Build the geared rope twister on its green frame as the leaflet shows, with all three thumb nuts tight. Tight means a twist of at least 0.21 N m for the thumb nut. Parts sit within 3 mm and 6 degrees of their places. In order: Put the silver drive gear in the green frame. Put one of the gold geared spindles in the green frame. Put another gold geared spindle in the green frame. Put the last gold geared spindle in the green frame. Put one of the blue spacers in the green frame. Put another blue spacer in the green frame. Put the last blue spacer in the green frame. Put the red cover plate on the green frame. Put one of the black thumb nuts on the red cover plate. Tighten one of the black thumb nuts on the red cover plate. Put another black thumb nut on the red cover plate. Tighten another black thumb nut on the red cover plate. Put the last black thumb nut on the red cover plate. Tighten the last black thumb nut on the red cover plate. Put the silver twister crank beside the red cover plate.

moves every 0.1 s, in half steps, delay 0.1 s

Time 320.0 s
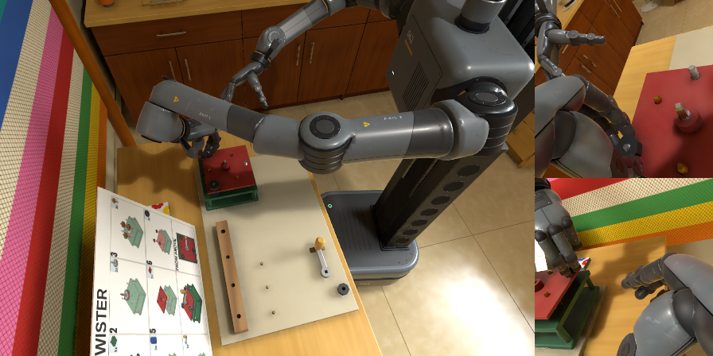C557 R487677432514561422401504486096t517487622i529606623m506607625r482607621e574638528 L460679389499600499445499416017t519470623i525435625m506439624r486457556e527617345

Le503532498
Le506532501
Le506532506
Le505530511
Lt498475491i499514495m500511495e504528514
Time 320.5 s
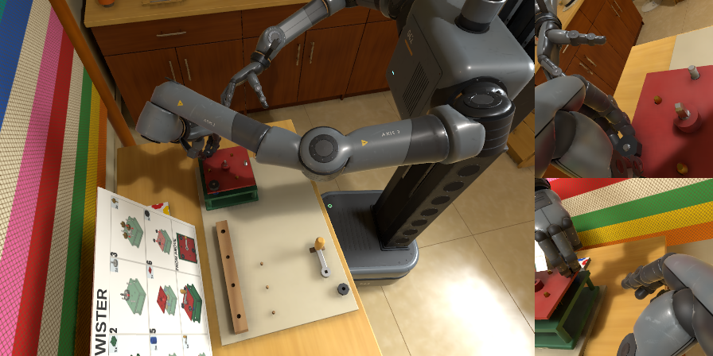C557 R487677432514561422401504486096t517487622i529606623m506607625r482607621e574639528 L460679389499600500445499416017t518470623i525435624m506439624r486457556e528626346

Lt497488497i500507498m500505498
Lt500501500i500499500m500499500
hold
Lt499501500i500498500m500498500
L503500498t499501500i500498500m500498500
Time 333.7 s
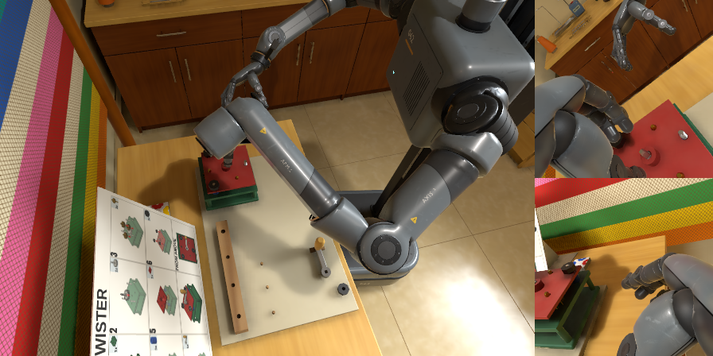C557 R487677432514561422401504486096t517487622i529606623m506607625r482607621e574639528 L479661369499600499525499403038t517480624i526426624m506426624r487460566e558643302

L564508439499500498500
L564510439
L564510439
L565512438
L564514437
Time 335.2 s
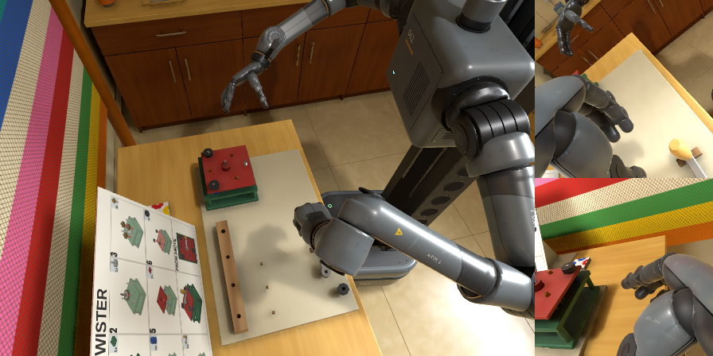C557 R487677432514561422401504486096t517487622i529606623m506607625r482607621e574639528 L531670319499600499526499403038t517480624i526426624m506426624r487460566e621644288

L557526441
L555534445
L548544452
L540552461
L528554473
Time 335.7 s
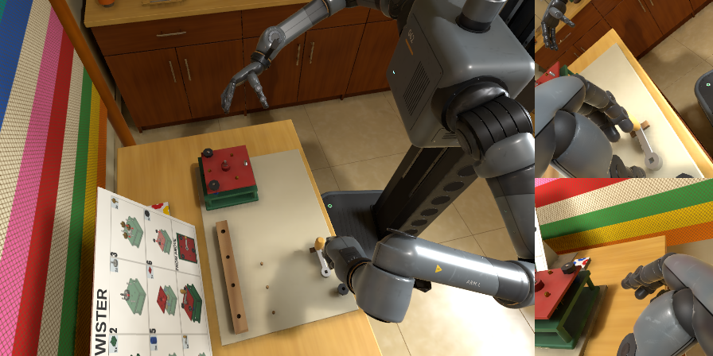C557 R487677432514561422401504486096t517487622i529606623m506607625r482607621e574639528 L545679305499600499526499403038t517480624i526426624m506426624r487460566e635647295

L517552482
L510544489
L504534495
L502518499
L500506500
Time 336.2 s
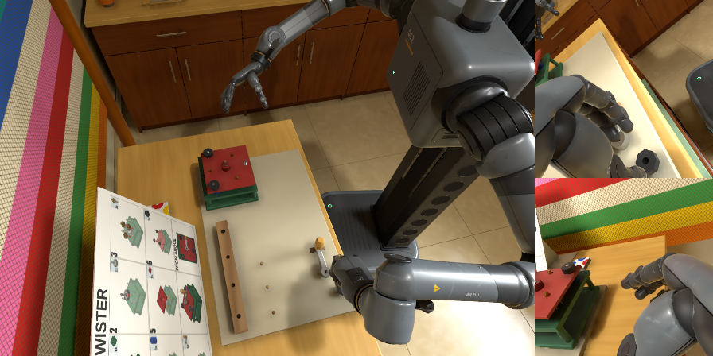C557 R487677432514561422401504486096t517487622i529606623m506607625r482607621e574638528 L548691301500600499526499403038t517480624i526426624m506426624r487460566e637649297

hold
L500500500
Lt500498500i500502500m500502500
L500504500t500495499
L500510500t500498500
L500516500
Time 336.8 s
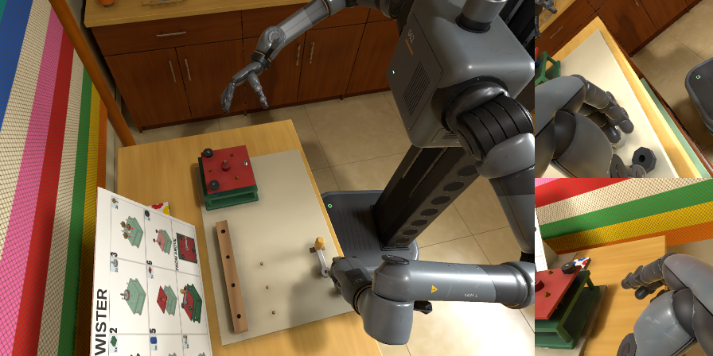C557 R487677432514561422401504486096t517487622i529606623m506607625r482607621e574638528 L548692301500600499526499403033t517477623i526428624m506428624r487460566e637649297

L503520501
L502524499
L502524499
L500520500
L500518500
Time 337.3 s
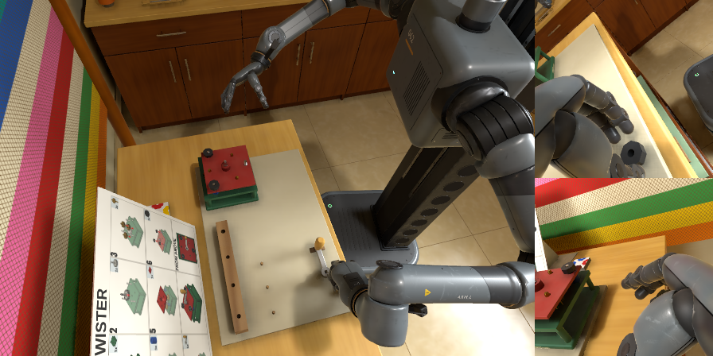C557 R487677432514561422401504486096t517487622i529606623m506607625r482607621e574638528 L549698301500600499526499403034t517478624i526428624m506428624r487460566e637650298

L499512498
L500508500
hold
hold
L500500500t500498500i500502500m500502500
Lt500495500i500504500m500505500
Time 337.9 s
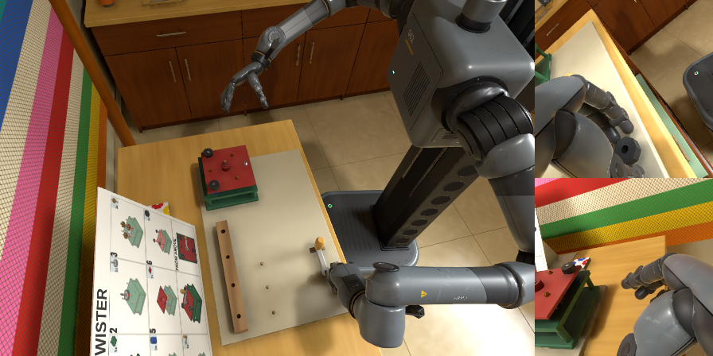C557 R487677432514561422401504486096t517487622i529606623m506607625r482607621e574638528 L548700301500600499526499403033t517478624i526429624m506428624r487460566e637651298

Li500504500
Lt500495500i500504500m500505500
Lt500496500i500504500m500505500
Lt500496500i500504500m500505500
Lt500501500i500502500m500499500
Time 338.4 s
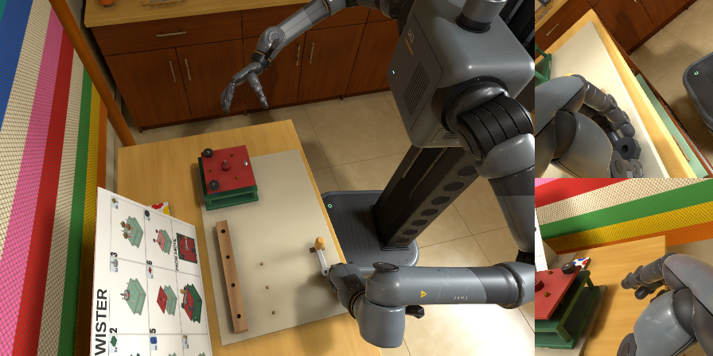C557 R487677432514561422401504486096t517487622i529606623m506607625r482607621e574639528 L548700301500600499526499403022t517473624i525434625m506435625r487460566e637651298

Lt501493498i500502499m500502499
Lt501486496i500505498m500505497r500500498
Lt502483495i500506498m500507497r500500497
Lt501488497m500506498
Lr500500497
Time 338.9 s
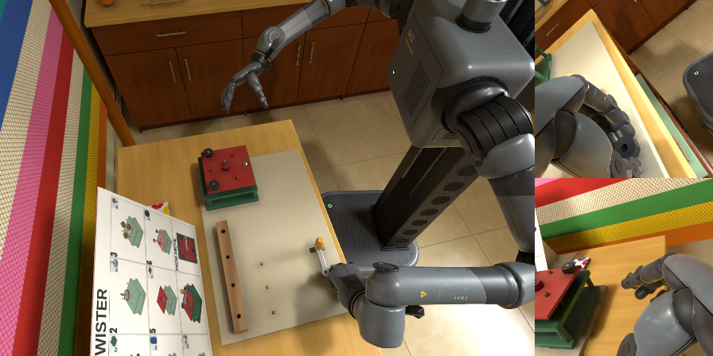C557 R487677432514561422401504486096t517487622i529606623m506607625r482607621e574639528 L548700301500600499526499403019t517470623i525434624m506435624r487460564e637651298

Lr500500497
hold
Lr500500497
hold
hold
L500496500r500499498
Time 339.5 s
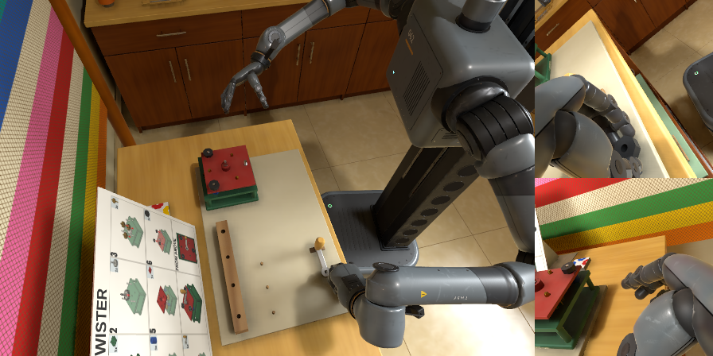C557 R487677432514561422401504486096t517487622i529606623m506607625r482607621e574639528 L548700301500600499526499403019t517471623i525434624m506435624r487460559e637651298

L500492500
L500486500
L500482500t501489497r500499499
L500476500
L498470501
